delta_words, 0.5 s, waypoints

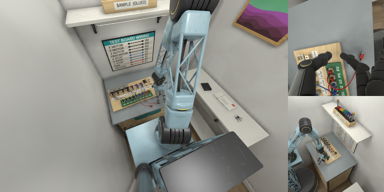R 153 800 580, 16 95 25, 15 23 -96, 25, tips 0 -25 175, 30 125 157, 0 23 178, -30 125 157. Base. Camera 900, 0 84 54, 100 0 0

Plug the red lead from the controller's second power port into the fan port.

R right 16 up 7 near 16 tipaway 1 cw 2 tipright 6 open 1t500500500i500500500m500500500r500500500 B500500500
